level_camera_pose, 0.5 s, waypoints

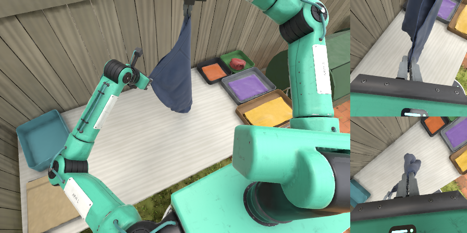R 51 376 692, -3 94 33, 100 3 -1, 3. L -105 611 573, 37 74 56, 76 10 -64, 6. Base. Camera 1067, 2 85 53, 100 -2 0
R513594423497594533600503499003 L474653393537574556576510436006 B500500500

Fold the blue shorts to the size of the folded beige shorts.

R513599426501596527598505479002 L464647394531583546570513430002
